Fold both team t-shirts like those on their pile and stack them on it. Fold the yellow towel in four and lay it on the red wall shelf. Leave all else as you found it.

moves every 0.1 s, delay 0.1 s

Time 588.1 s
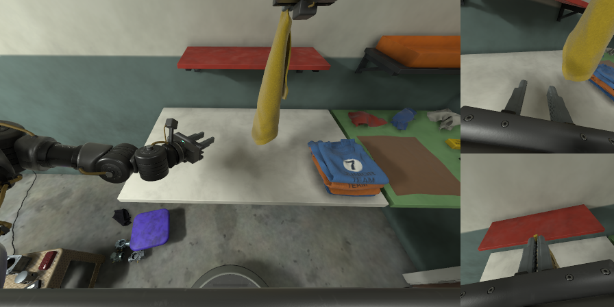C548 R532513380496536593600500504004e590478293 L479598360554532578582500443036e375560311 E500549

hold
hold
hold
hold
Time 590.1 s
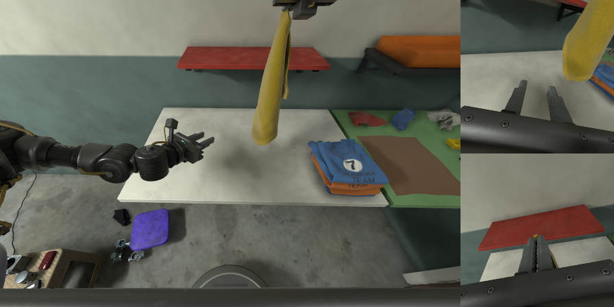C548 R532513380496536593600500504004e590478293 L479598360554532578582500443036e375560311 E500549

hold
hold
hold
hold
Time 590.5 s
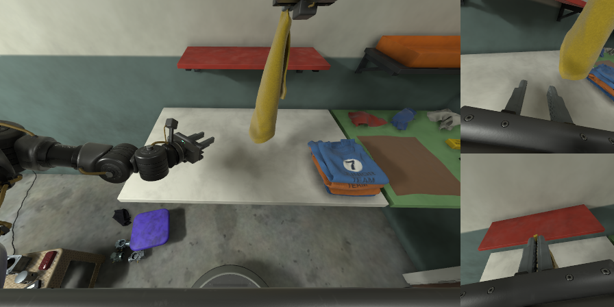C548 R532513380496536593600500504004e590478293 L479598360554532578582500443036e375560311 E500549

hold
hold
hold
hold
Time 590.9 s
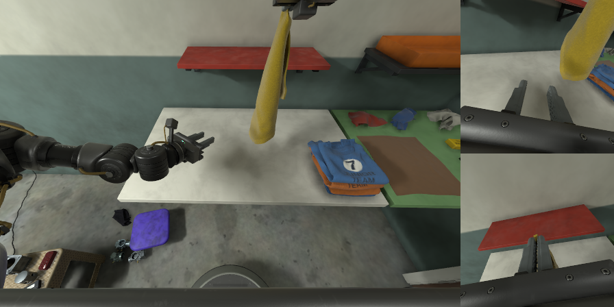C548 R532513380496536593600500504004e590478293 L479598360554532578582500443036e375560311 E500549

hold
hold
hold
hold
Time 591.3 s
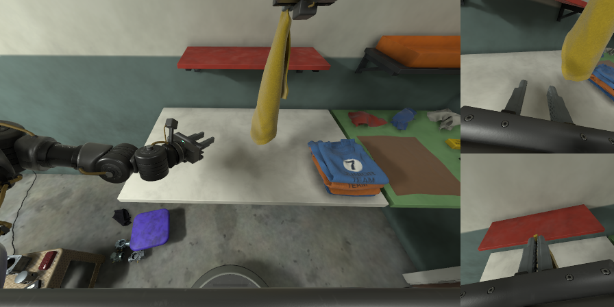C548 R532513380496536593600500504004e590478293 L479598360554532578582500443036e375560311 E500549

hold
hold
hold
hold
